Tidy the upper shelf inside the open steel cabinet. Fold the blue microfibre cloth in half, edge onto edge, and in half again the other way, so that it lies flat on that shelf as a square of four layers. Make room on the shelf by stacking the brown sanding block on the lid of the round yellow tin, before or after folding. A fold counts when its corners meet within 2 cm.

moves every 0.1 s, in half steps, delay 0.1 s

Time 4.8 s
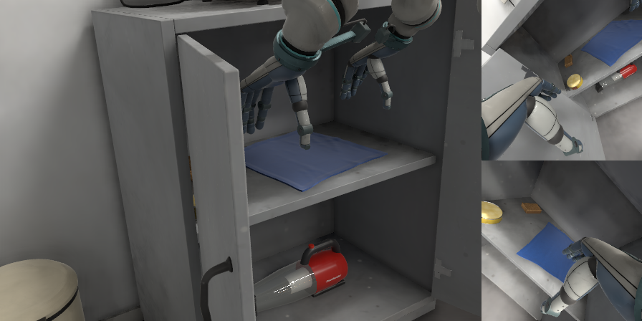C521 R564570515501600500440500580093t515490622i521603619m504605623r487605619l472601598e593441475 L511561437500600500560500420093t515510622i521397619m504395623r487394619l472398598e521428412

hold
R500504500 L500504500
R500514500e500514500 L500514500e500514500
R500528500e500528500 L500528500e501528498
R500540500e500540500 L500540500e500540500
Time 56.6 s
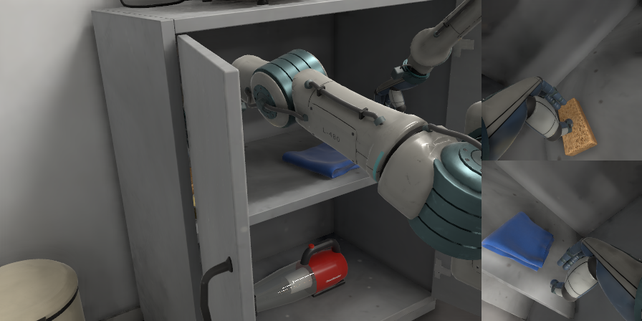C521 R587596548500600500455500590030t515525622i521570623m504570623r488570620l473572608e636497467 L470605532496599511533512406030t515475622i521430623m504430622r487430619l472428608e515542427

hold
Lt500501500i500498500
Lt499510503i500486500m500494501r500498500
Lt499530503i500464494m500478500r500486500l499493499
Lt500550492i500451483m500457492r500464496l497475493
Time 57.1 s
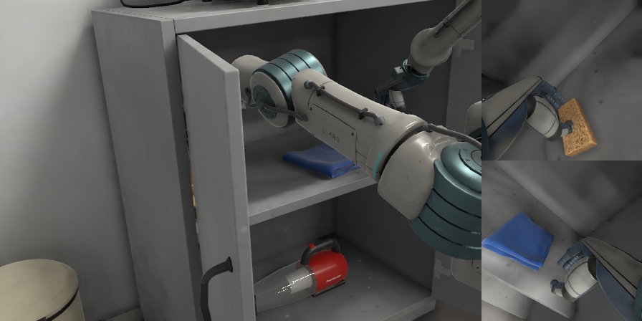C521 R587596548500600500455500590030t515525622i521570623m504570623r488570620l473572608e636497468 L470605532496599512533512407042t514481624i521421623m504426623r487428620l472427608e515541427

Lt500549482i500460480m500448481r500451486l496461482
Lt499532482m500464483r500455480l496460473
Lt500514489i500488490l498475478
Lt501508493m500493495r500488491l501489488
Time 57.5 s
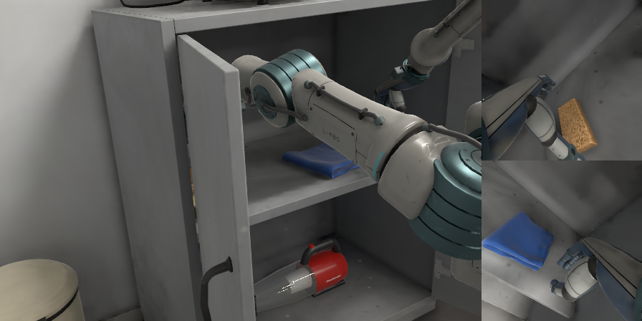C521 R587596548500600500455500590030t515525622i521570623m504570623r488570620l473572608e636497468 L470605532496599512533512407093t514532611i521375603m504372607r487374605l468384587e515541427

Lt501503496l501496494
Lm500498498l500497496
L500506500t500496502i500505505m500506505r500504505l501504505
L499528502m500506505l501504505
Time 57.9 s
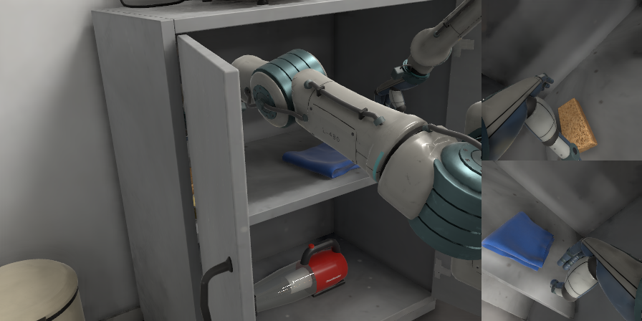C521 R587596548500600500455500590030t515525622i521570623m504570623r488570620l473572608e636497467 L470605532496599512533512407093t515537605i521370599m504368603r487368599l468377578e515541427

L499546502t500495503i500506505m500505505r500505505l501504505
L499548502500502500500t500495503i500505504m500504504r500506504l501502503
L499538502t500499500i500502501m500501500
L498534501t500493504i500504503m500503501
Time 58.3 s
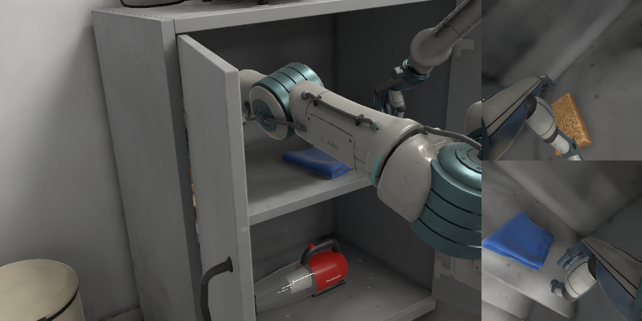C521 R587596548500600500455500590030t515525622i521570623m504570623r488570620l473572608e636497467 L470615532496599512533512406093t515531609i521377606m504376610r487376606l470382585e515548428

L500530500t500499501i500501501m500501501
L500516500t500494504i500503502m500503502
L501504502t500501500i500499500m500500501
Lt500501500
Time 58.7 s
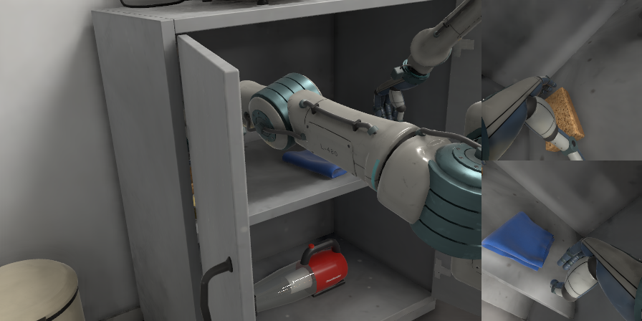C521 R587596548500600500455500590030t515525622i521570623m504570623r488570620l473572608e636497467 L470619532496599512533512406093t515527612i521380608m504378611r487377607l470382585e514550429

hold
Lt500499502i500509506m500508506r500506505l501508507
Lt500491507i500514509m500513509r500510508l501511510
Lt500488507i500514509m500513508r500510508l501510509
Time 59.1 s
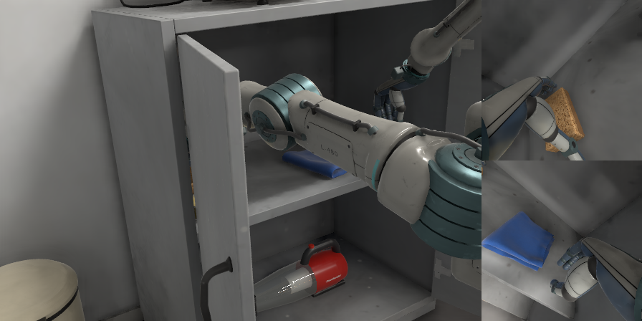C521 R587596548500600500455500590030t515525622i521570623m504570623r488570620l473572608e636497467 L470619533496599512533512406093t515526614i521386613m504384617r487382611l471389591e514551429

Lt500490505i500512507m500513506r500512507l501510508
Lt500495503i500502500m500501499r500506503l500503502
Lt500494502i500504500m500502499
Lt500488504i500506500m500502499r500502501
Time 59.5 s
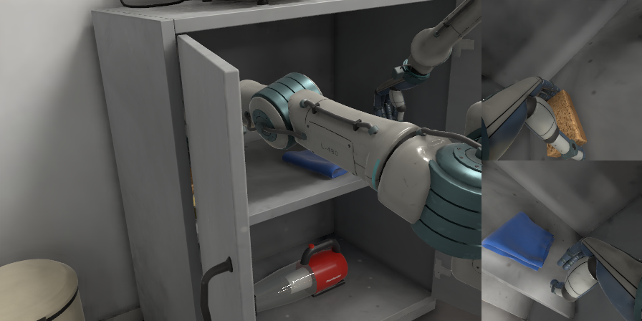C521 R587596548500600500455500590030t515525622i521570623m504570623r488570620l473572608e636497468 L470618533496599512533513406093t515518619i521392616m504390620r487390617l472396597e514550429

Lt501487504
L501494498t501487504i500512504m500508503r500503501l500504503
L503474495t500481503i499513505m500509504r500504502l500506503
L503452489
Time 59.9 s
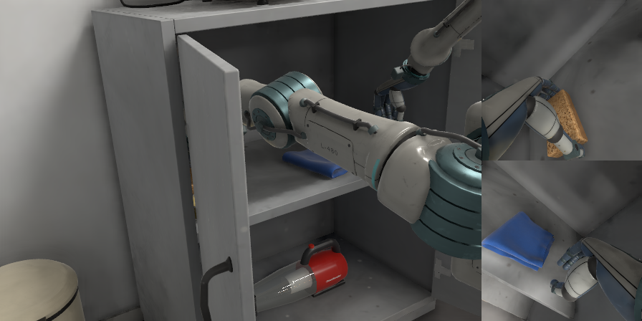C521 R587596548500600500455500590030t515525622i521570623m504570623r488570620l473572608e636497468 L470616532496599512533512406093t516516620i521394617m504393621r487392618l471399599e514548428

L507444479500498500500t499478503i500513505r500502501l500503502
L511452468500492500500r501503501
L519470443500482500500t498479503m501508502r501504502
L527486419498476501500i500515504
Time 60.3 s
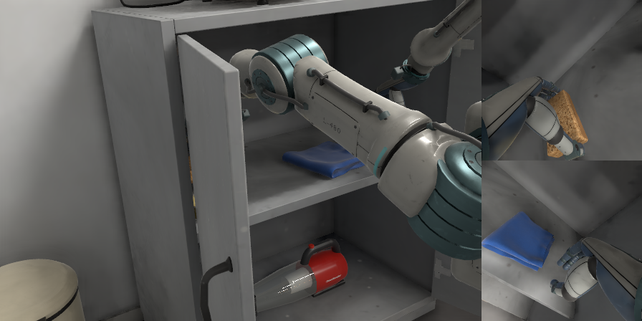C521 R587596548500600500455500590030t515525622i521570623m504570623r488570620l473572608e637497468 L472607525495599512539513409093t516514620i521393618m504392622r488391618l472402600e517530423

L529494406498472499500r500507502
L529500406499470498500m500510502r500508503
L527502413498474499500
L523504427498480501500
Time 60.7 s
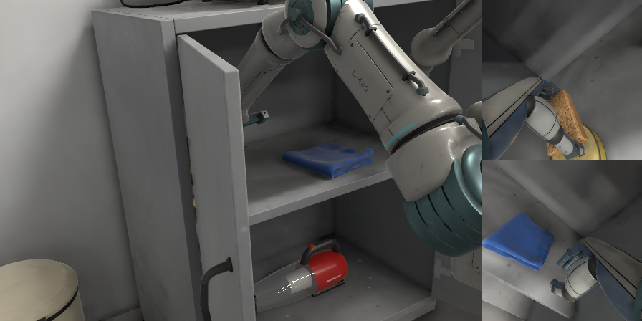C521 R587596548500600500455500590030t515525622i521570623m504570623r488570620l473572608e637497468 L478606507493599511555513417093t516514621i521393618m504392622r487392618l472402600e528515419

L517508445
L512512461t496480502
L507508481498500499500
hold
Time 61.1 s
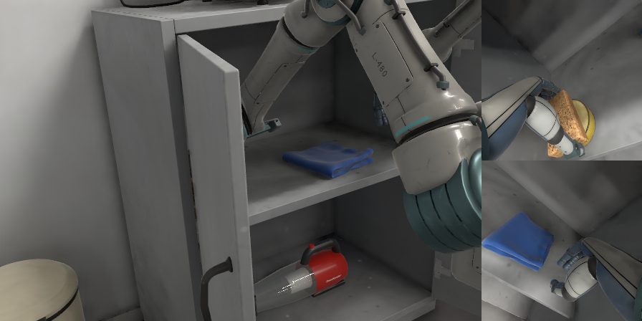C521 R587596548500600500455500590030t515525622i521570623m504570623r488570620l473572608e636497468 L481607496492599510560513421093t516514621i521393618m504392622r487392618l472402600e536508415

hold
hold
L501508502
L501516504t495479502m501508501
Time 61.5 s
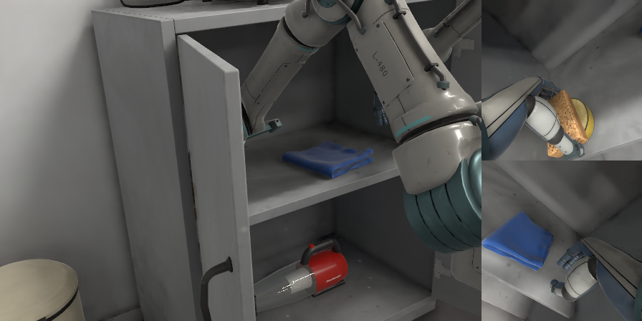C521 R587596548500600500455500590030t515525622i521570623m504570623r488570620l473572608e636497467 L481608497493599510560512421093t516514621i521393618m504392622r487392618l472402600e536508416

L499520502
L498518501
hold
hold
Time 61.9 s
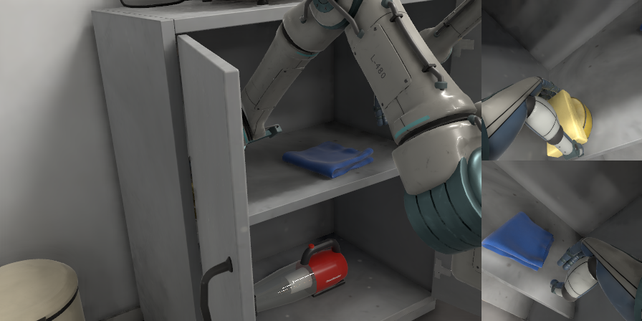C521 R587596548500600500455500590030t515525622i521570623m504570623r488570620l473572608e636497467 L481610497492599511560513421093t515514621i521393618m504392622r487391618l472402600e535510417

hold
L501510498t497490502i500507503m500504501r500504502
Lt501500500i500501500m500501500r500501500
Lt500502499i500498499m500498499r500497499l500498499
Lt499504497i500496497m500496497r500498499l500497498
